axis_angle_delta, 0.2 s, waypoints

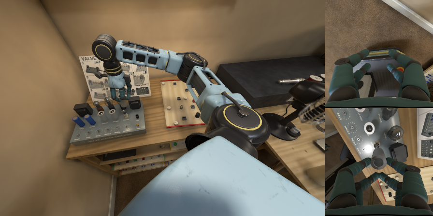R 492 -206 1033, -1 0 -100, 56 -83 0, 27, tips 19 -22 130, 19 21 130, -19 6 126, -19 -6 127. L 51 316 418, -10 0 -99, 98 -17 -10, 40, tips 19 28 131, 19 -28 131, -19 -28 131, -19 27 131. Base. Head -47 50. Camera 105 -56 1398, 44 -47 -77, -73 -68 0

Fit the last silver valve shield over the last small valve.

right position: 0.8 1.2 -1.3; rotation: 0.51 -0.40 0.76 0.7; gripper: 1.3; thumb: 0.0 1.2 -0.4; index: 0.0 -1.9 -0.7; middle: 0.0 -0.6 -0.3; ring: 0.0 0.7 -0.3
left position: 0.0 0.0 0.0; rotation: 0.99 0.07 -0.08 0.1; gripper: 4.0; thumb: 0.0 0.0 0.0; index: 0.0 0.0 0.0; middle: 0.0 -0.1 0.0; ring: 0.0 0.1 0.0
base: 0.0 0.0 0.0
